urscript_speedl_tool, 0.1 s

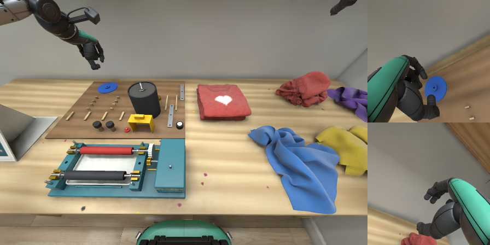R 323 21 370, 9 86 49, 16 -50 85, 48, tips 15 15 125, 24 78 126, 6 79 126, -10 40 66, -21 39 59. L -334 228 495, -1 100 2, 13 2 -99, 21, tips 16 -22 107, 17 -72 108, 7 -44 74, -10 -40 66, -21 -39 60. Base. Head 0 34. Camera 374, 0 76 65, 100 0 0

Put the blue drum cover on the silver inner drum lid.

speedl(in_tool([0.000, 0.000, 0.000, 0.00, 0.00, 0.00]), a=5) # right
rq_move(127) # right
set_thumb([0.000, 0.000, 0.000]) # right
set_index([0.000, 0.000, 0.000]) # right
set_middle([0.000, 0.000, 0.000]) # right
set_ring([0.000, 0.000, 0.000]) # right
set_little([0.000, 0.000, 0.000]) # right
speedl(in_tool([-0.105, -0.117, 0.157, -0.09, -0.08, -0.32]), a=5) # left
rq_move(199) # left
set_thumb([0.000, 0.000, 0.000]) # left
set_index([0.000, 0.000, 0.000]) # left
set_middle([0.000, 0.000, 0.000]) # left
set_ring([0.000, 0.000, 0.000]) # left
set_little([0.000, 0.000, 0.000]) # left
set_base([0.000, 0.000, 0.00])
set_head([0.00, 0.00])
